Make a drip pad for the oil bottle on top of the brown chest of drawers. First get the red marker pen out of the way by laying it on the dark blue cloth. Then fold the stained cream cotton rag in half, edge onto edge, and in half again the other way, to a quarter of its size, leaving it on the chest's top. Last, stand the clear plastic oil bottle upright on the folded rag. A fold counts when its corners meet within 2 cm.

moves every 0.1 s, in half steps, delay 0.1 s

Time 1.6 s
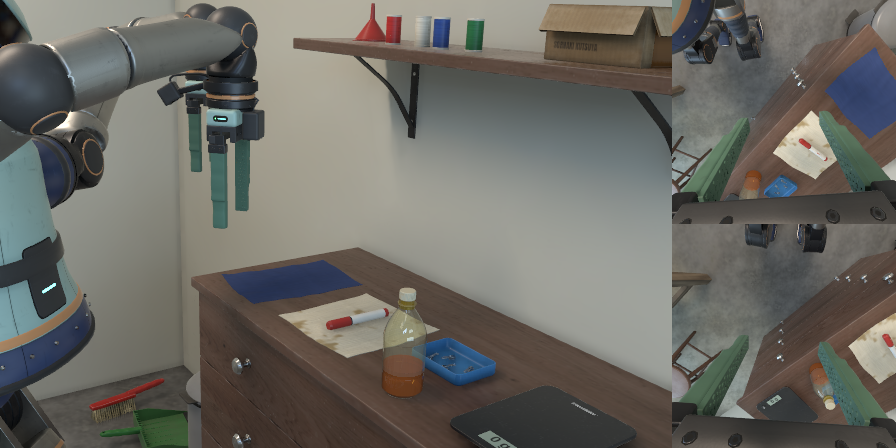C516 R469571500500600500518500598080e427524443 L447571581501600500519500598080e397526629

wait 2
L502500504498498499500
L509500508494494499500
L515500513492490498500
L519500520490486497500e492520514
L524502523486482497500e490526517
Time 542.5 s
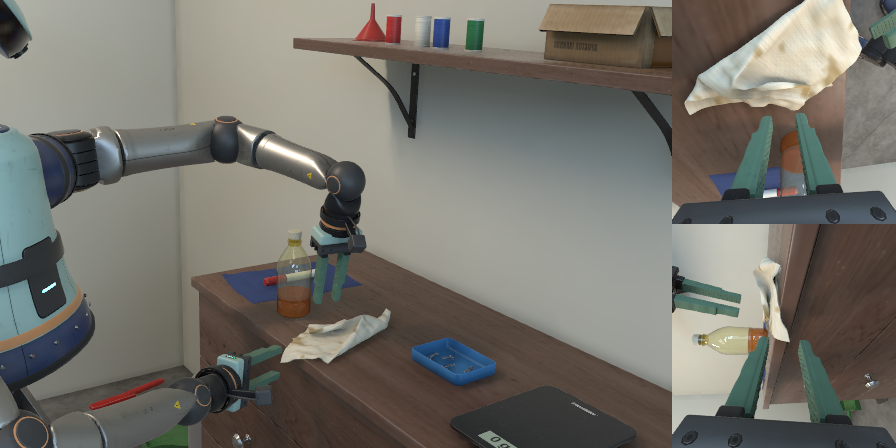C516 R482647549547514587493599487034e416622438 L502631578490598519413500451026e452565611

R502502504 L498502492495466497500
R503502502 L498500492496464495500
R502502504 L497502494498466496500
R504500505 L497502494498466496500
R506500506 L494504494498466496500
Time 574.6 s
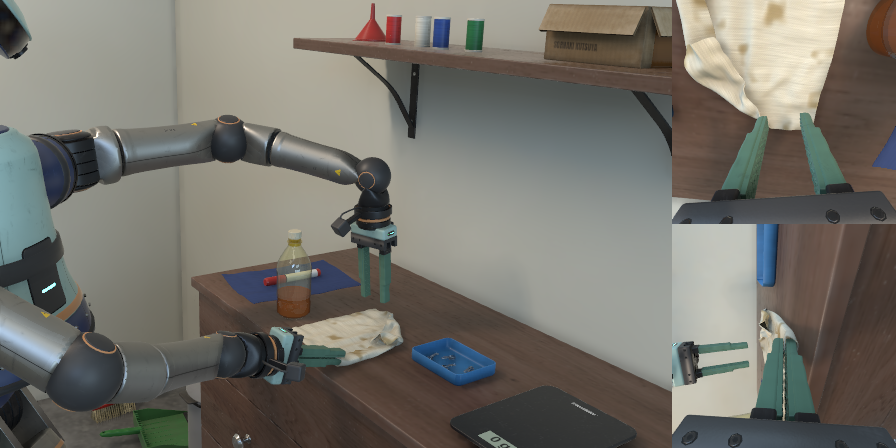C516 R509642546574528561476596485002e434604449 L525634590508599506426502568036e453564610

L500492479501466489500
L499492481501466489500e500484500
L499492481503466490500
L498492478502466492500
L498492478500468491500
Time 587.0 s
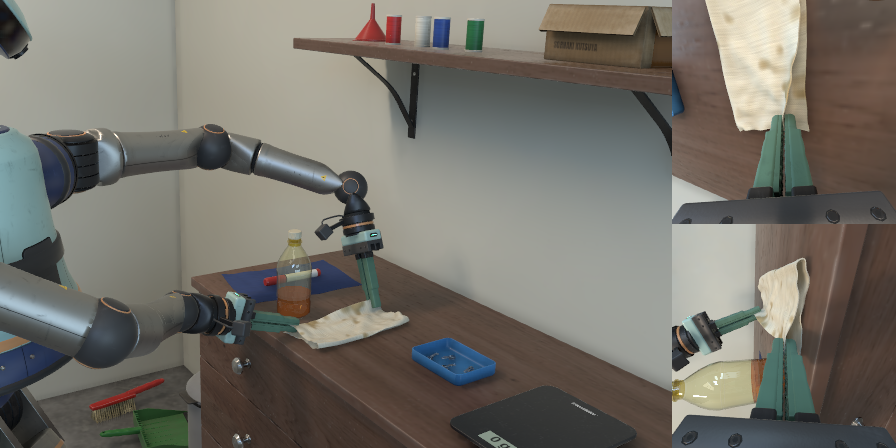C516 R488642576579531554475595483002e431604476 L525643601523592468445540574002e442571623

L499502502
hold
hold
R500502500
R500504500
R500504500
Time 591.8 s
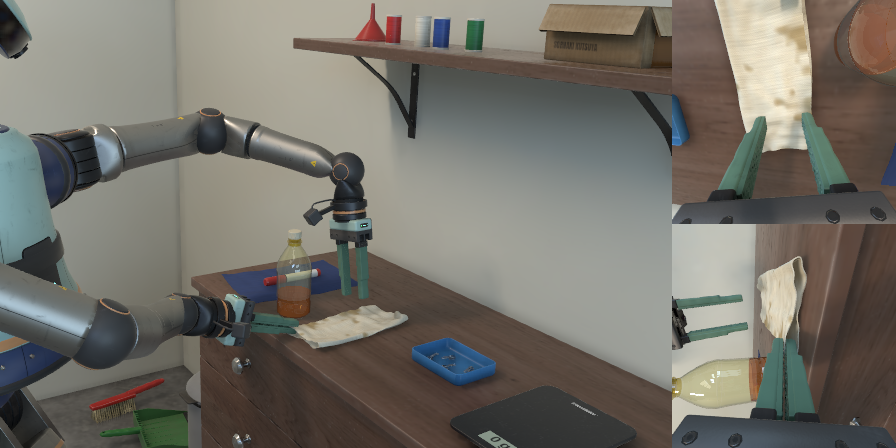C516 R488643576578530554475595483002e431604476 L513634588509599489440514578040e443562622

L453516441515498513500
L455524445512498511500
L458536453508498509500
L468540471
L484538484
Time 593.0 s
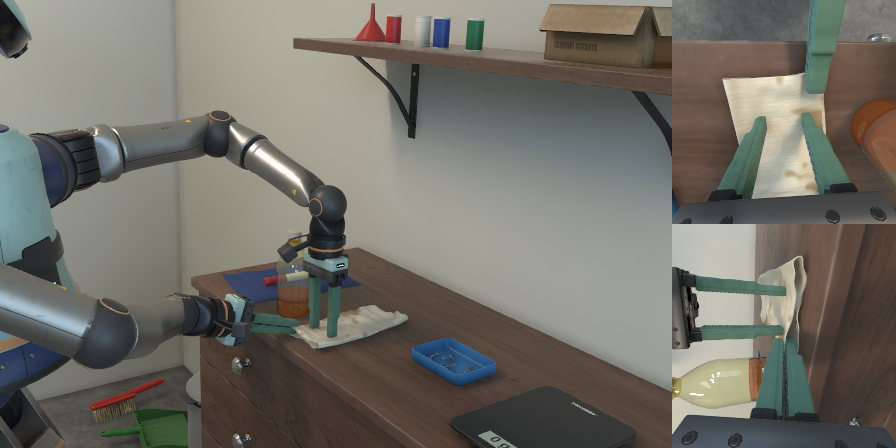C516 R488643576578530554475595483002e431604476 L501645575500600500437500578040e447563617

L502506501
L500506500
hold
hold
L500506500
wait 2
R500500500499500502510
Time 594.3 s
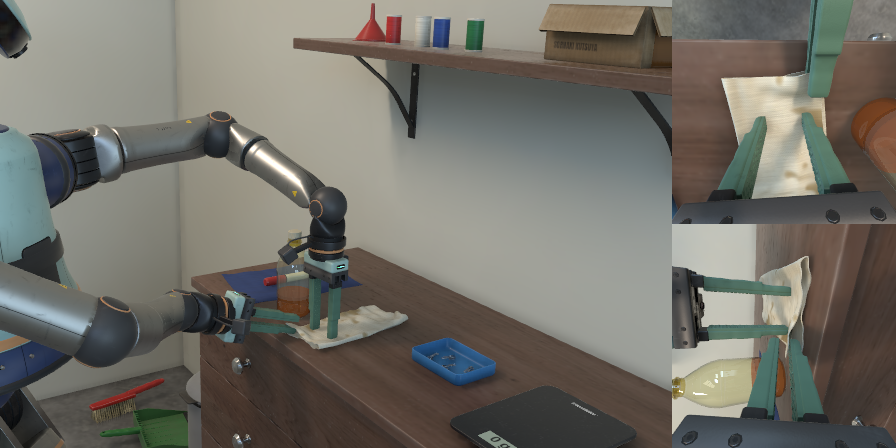C516 R488641576578531554475595483011e431603475 L501645575500600500437500578040e447563617

R500500500
hold
R496500495
R487500490
R480498486
R478498483
R474498481
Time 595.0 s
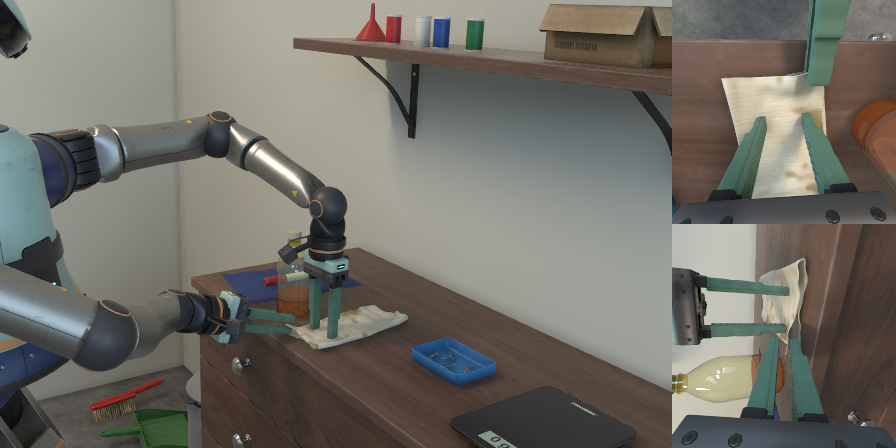C516 R485641574578531554475595483011e432604472 L501645575500600500437500578040e447563617

R474498481
R484500488
hold
hold
hold
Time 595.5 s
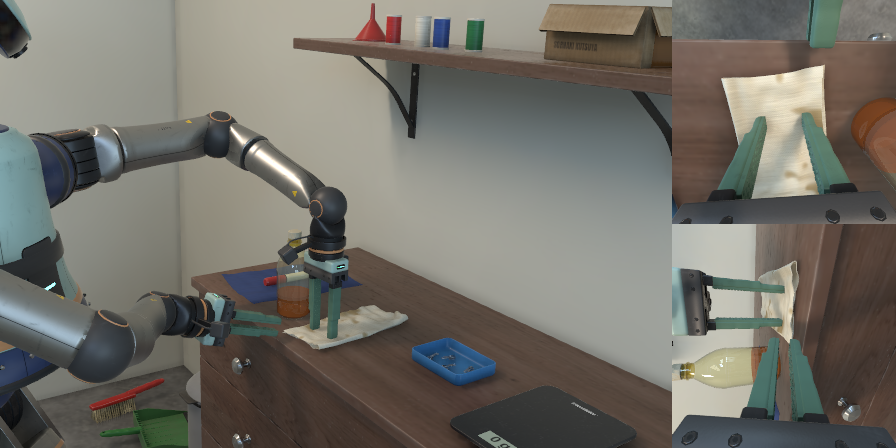C516 R480640570578531554475595482011e432605468 L501645575500600500437500578040e447563617

R493498480500496500523
R486496460501492498500
R484496447501490498500e511492435
R488498447501490498500e510488434
R501502445501490498500e506488432 L498506499
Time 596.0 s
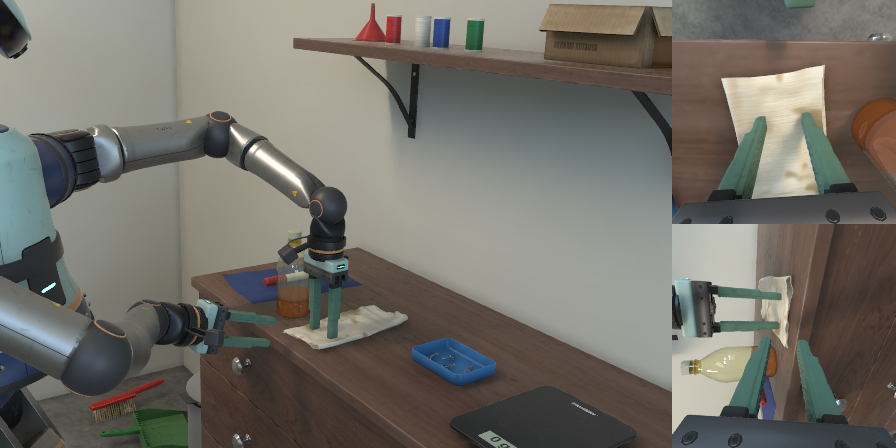C516 R477640560575529560477596481034e434603455 L501645575500600500437500578040e447563617

R514504443501488498500 L496506495
R520508445502488501500 L492506493500502500500
R522508446502488501500 L489506491
R522508446500488500500 L488506489498502499500
R522508448501488498500 L488506489
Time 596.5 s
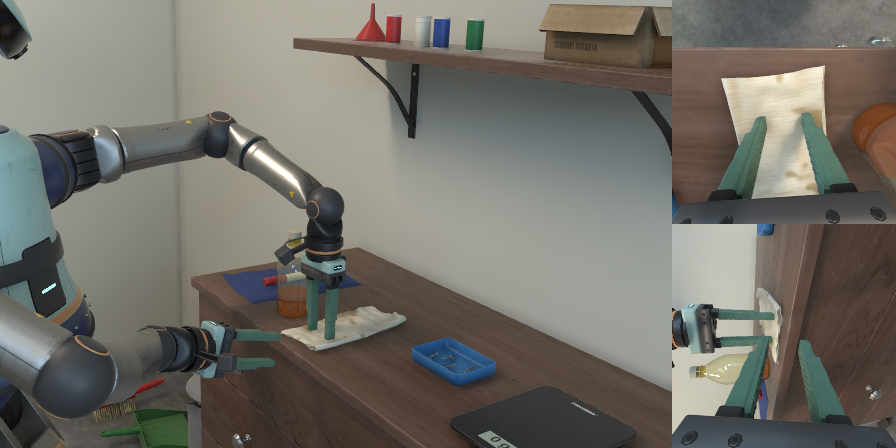C516 R482641545568529568480596480034e433600437 L499645573501600500438500579040e447563617

R518506455501488498500 L486506488499502502500
R514506462500492500500 L485506487499504502500
R510502478500496500500 L485506487
L485506487500502500500
L485506487e501494498
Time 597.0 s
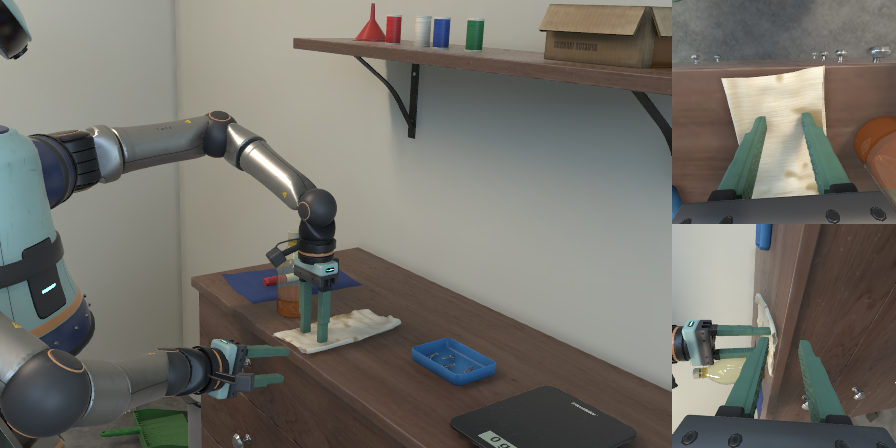C516 R485642537563528572482596479034e431600429 L496645570501600500440500580040e447563617

L485506487499504502500e501494498
L485506487
L486506488
L488506489500502500500
L488506489
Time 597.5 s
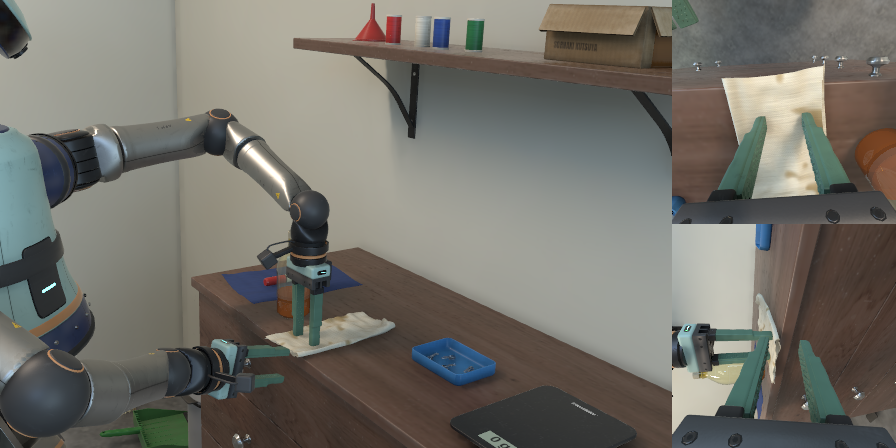C516 R485642537564528572482596479034e431600429 L493646566501600500442500582040e447562617

L491506492497502501500
L492506493
hold
hold
hold
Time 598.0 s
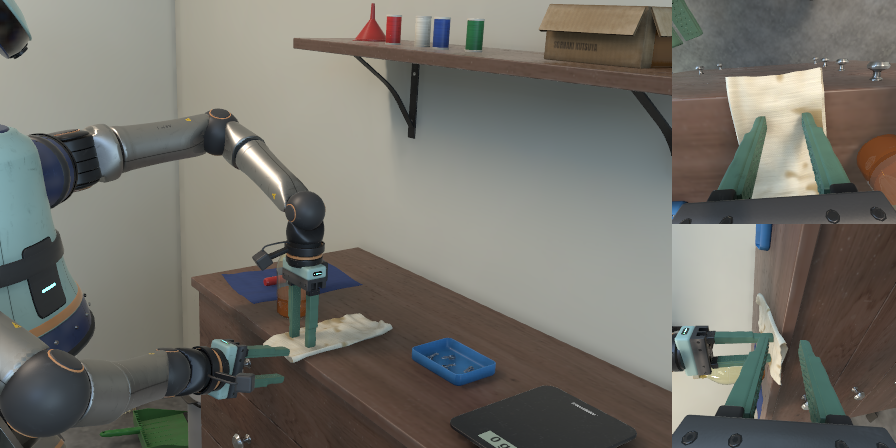C516 R485642537564528572482596479034e431600429 L492645565501600500443501582040e447562617

R513500489500496500500 L497506498500502500500
R527500481502492501500 L495506497500504500500
R533500475502490501500 L493506496499504502500
R531500474500490500500 L493506496499504502500
R530500476500490500500
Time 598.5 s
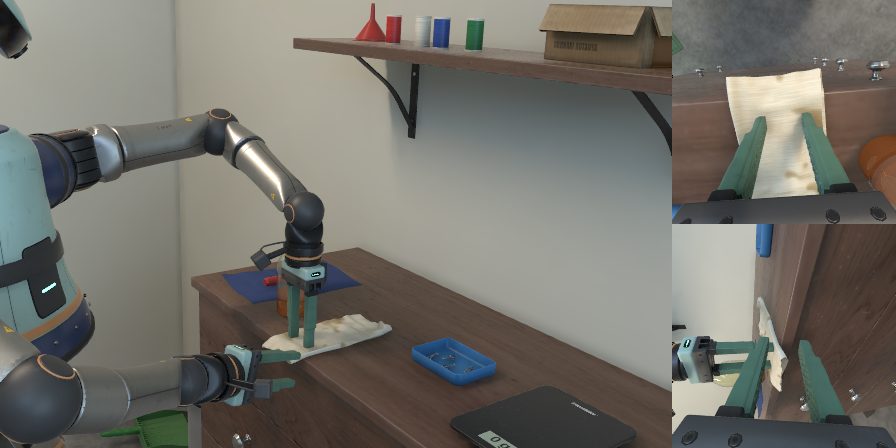C516 R491642533559527576483596478034e429600426 L491646565500600500445500584040e447562617

R525502480500492500500
R515502486500496500500 L497500501
L497492501
L498482499
L498476499
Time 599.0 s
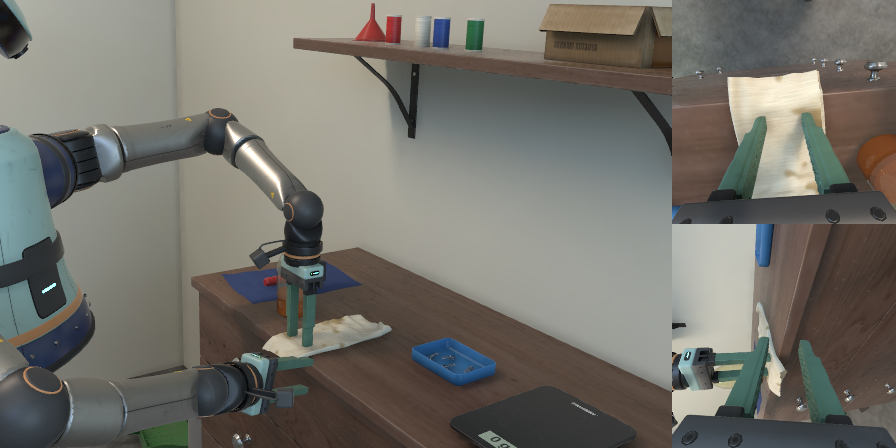C516 R495642529556528578484596478034e427602424 L490644565500600500446500584040e447562617

L500484500
hold
hold
L500500500
hold
L495496497501490494500
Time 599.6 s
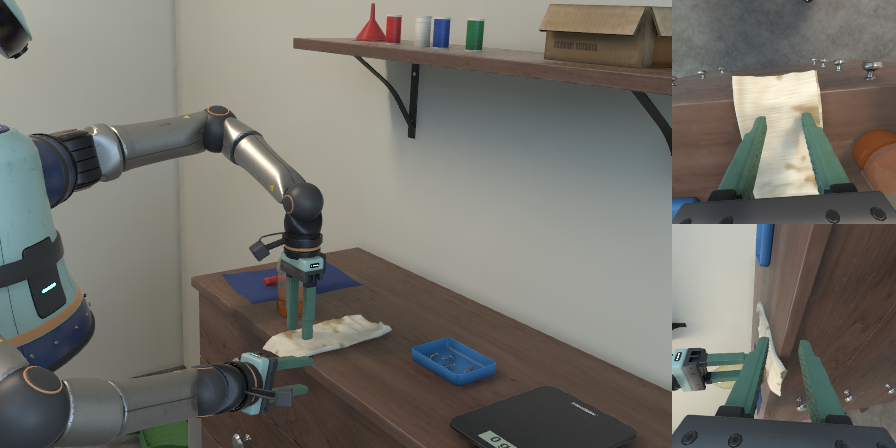C516 R495642529556527578484596478034e427602424 L490642564500600500446500584040e447561618

L490490494502480488500
L487488495504474484500
L487488495504470484500
L485488494503468483500
L485488494503468483500
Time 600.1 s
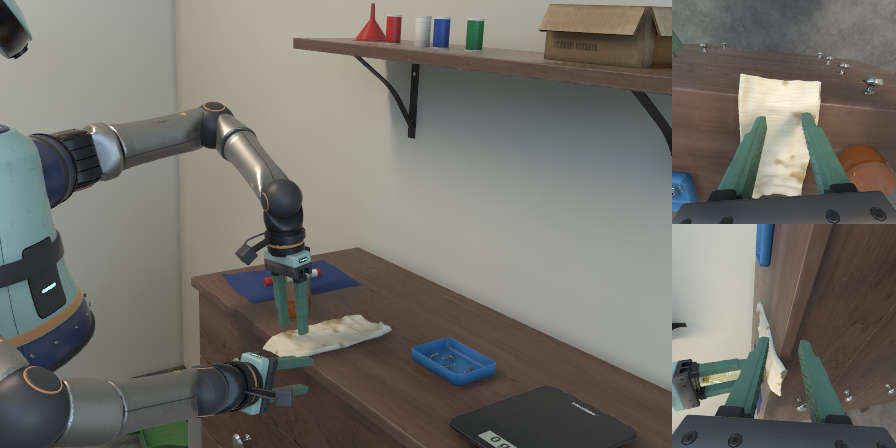C516 R495642529556527578484596478034e427602424 L488639563513599504429506570040e445559620

L485488494505470482500e503488495
L486490492505470482500e506486490
L485492494504470484500
L486494497504468484500
L487494495504468484500
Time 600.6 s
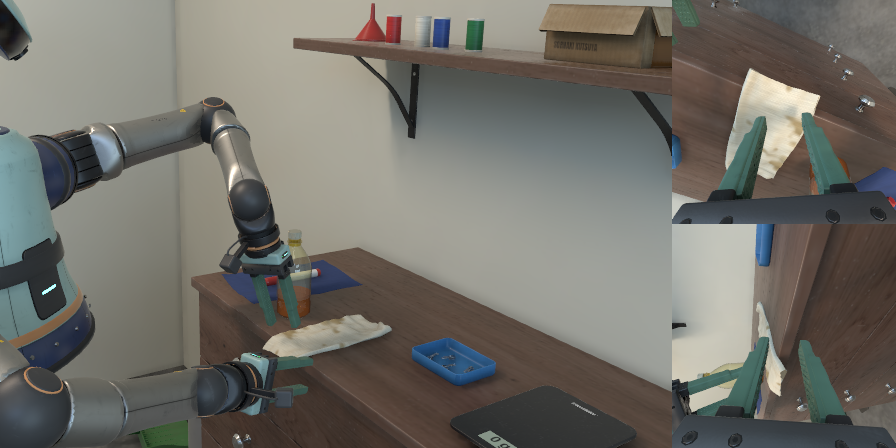C516 R495642529556527578484596478034e427602424 L483636561527595513414518548040e445557619

L485498494503470483500
L487498495500472479500
L488500498498474476500
L488502498498474476500
L488502498498474476500
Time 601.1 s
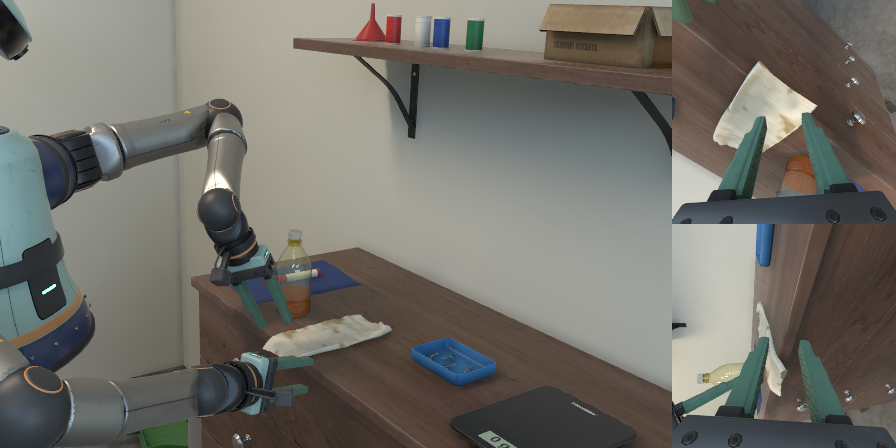C516 R495642529556527578484596478034e427602424 L480635560540589522410535524040e448557615

L488502498498476476500
L488504500496476475500
L489506499496474475500
L488506498498474476500
L489506496497476473500
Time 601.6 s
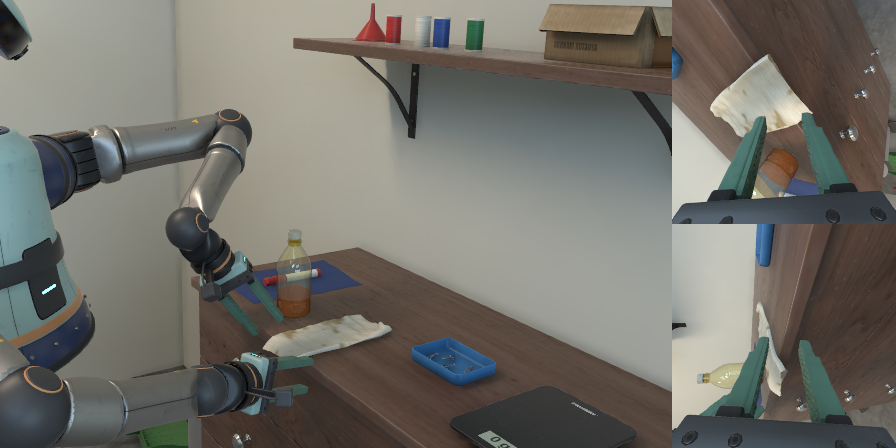C516 R495642529556528578484596478034e427602424 L476636559555578531419558499040e455562606

L489506499497476473500
L489506499496474475500e523526451
L488506498496474475500e524518442
L488506498498476476500e522516441
L489506499498476476500e518514439
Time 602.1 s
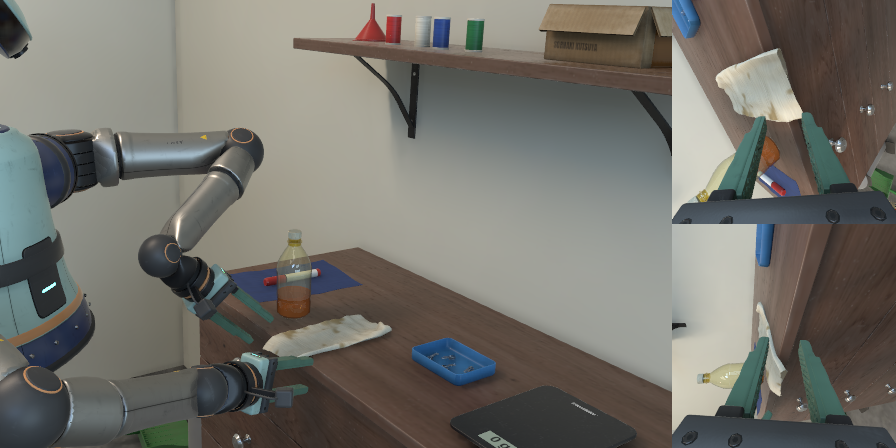C516 R495642529556528578484596478034e427602424 L473638559564566541436574481040e460567595

L490506501498474476500e516512440
L492510502499476474500e514506427
L496520507504482472500e512502417
L505526512509490473500e507506419
L510528515513494477500e502518432
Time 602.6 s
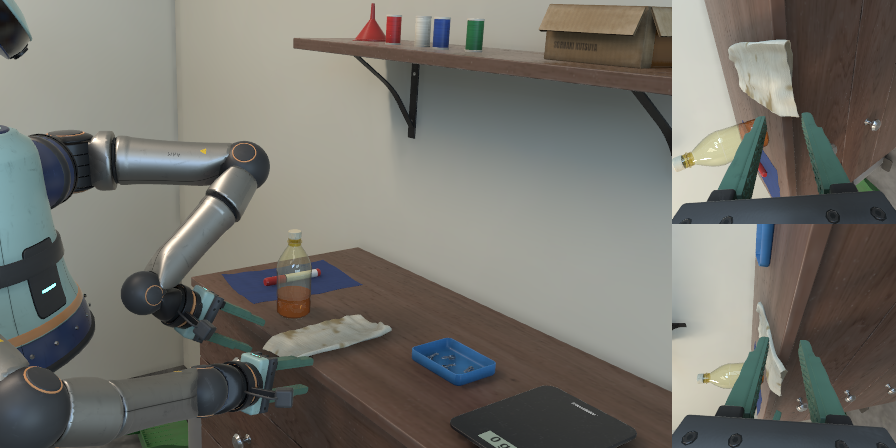C516 R495642529556527578484596478034e427602424 L472641559569549554461587471040e465570576

L512528516513498482500e499522449
L507516511508500491500e499512474
L501504503
hold
hold
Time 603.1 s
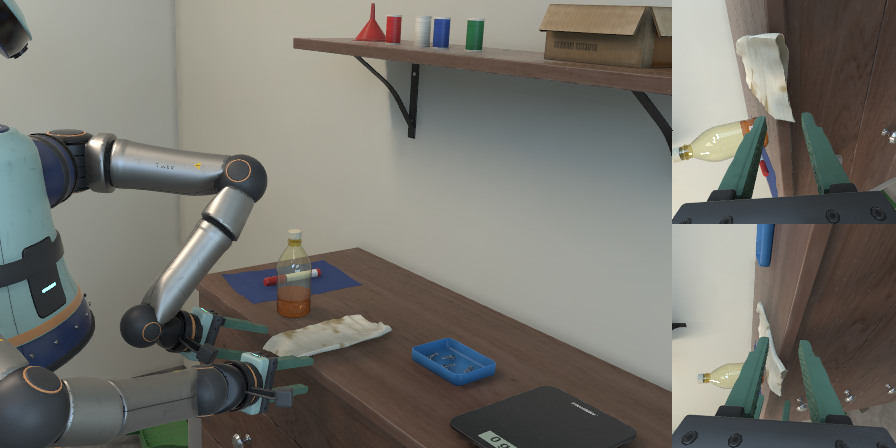C516 R495642529556527578484596478034e427602424 L474646562573537558471593477040e465573565

L507504504499500502500
L513506510
L516508512498500503500
L516508512
L516504512
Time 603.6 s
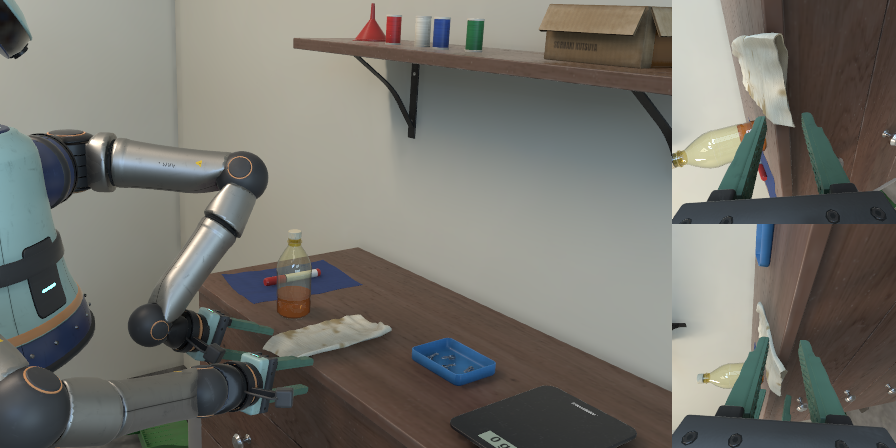C516 R495642529556527578484596478034e427602424 L476647564572539557469592476040e465572567

L516500512
L515498511
L511494509
L505488503
L498484499
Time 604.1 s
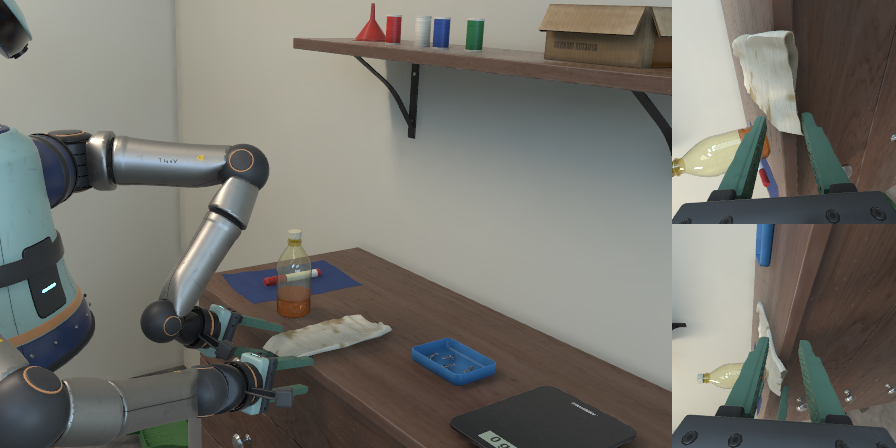C516 R495642529556527578484596478034e427602424 L480647567572539557469592476040e465570570

L497482498
L497480498
L498480499
L502482501
hold
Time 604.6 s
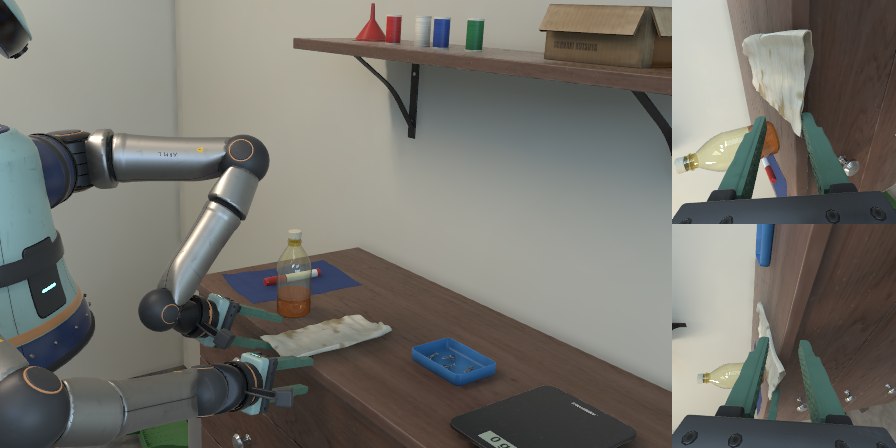C516 R495642529556527578484596478034e427602424 L479642566572539557469592476040e465566571

hold
hold
L499504497500500500460
L499506497
L497510498
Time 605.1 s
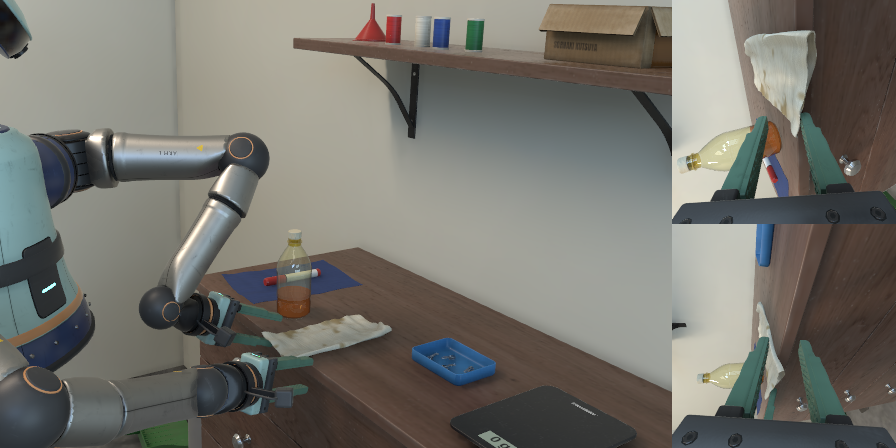C516 R495642529556527578484596478034e427602424 L480641566572539557469592476028e465566571

L497512498
L497510498
L497508498
hold
hold
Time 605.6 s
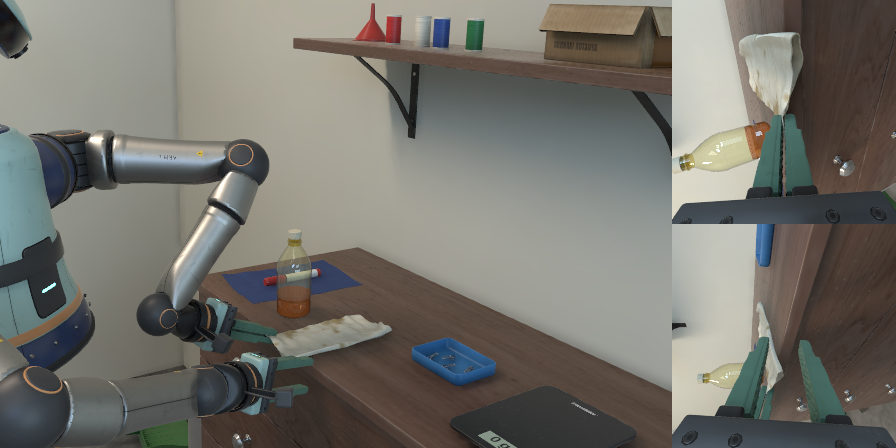C516 R495642529556527578484596478034e427602424 L479644566572539557469592476003e465568570

L500500500
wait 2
L500500500492500509500
L502500501485498519500
L502498501480498523500
L500498500479500525500
L500498500478500527500e483462575
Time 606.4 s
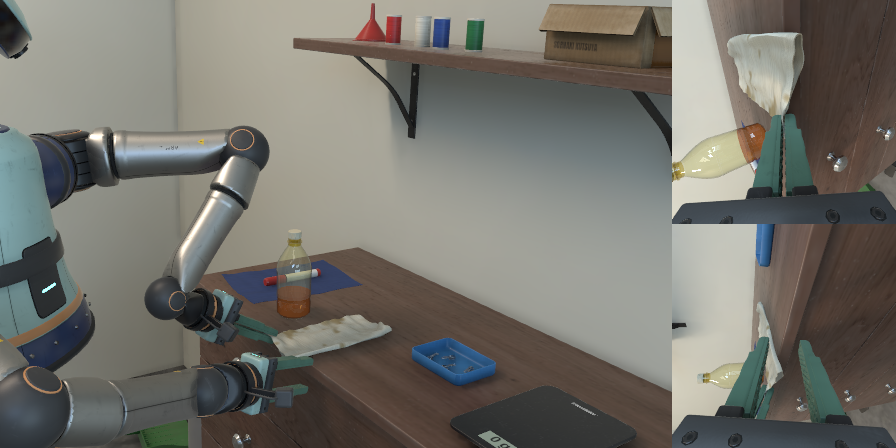C516 R495642529556527578484596478034e427602424 L479644566565555553457584466003e463559581

L502498501477500528500e475478594
L502498501477500528500e468494597
L502498501475500527500e463498594
L502496501476500526500e461504581
L502496501478500527500e459512576
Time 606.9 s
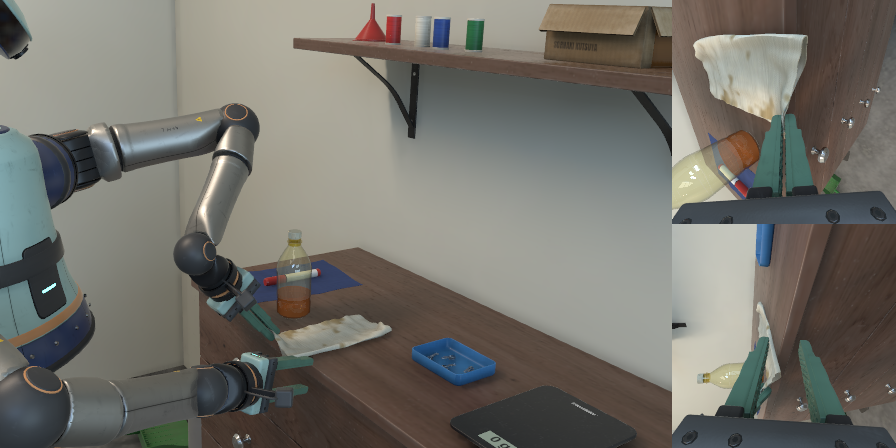C516 R495642529556527578484596478034e427602424 L479643566549577540440564452003e457557601

L502498501478500527500e460518567
L502498501478500527500e461518561
L502498501477500528500
L502500501477500528500
L503498499476500526500
